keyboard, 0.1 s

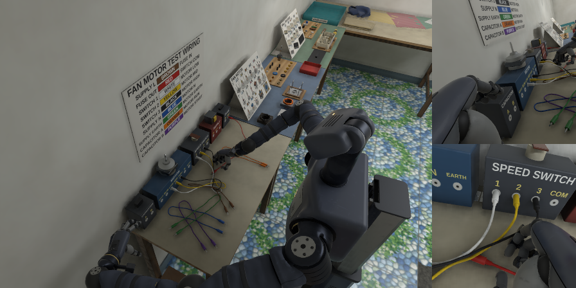R 32 1153 989, -29 90 -31, -73 0 69, 11, tips 17 28 106, 17 66 108, 6 43 74, -10 40 66, -21 39 60. L -283 1013 509, 36 80 48, 13 47 -87, 96, tips 15 12 123, 21 -106 124, 4 -106 125, -13 -107 122, -28 -104 102. Camera 1166, 1 70 71, 100 -1 0

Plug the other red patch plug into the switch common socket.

R> f2 w1 x1
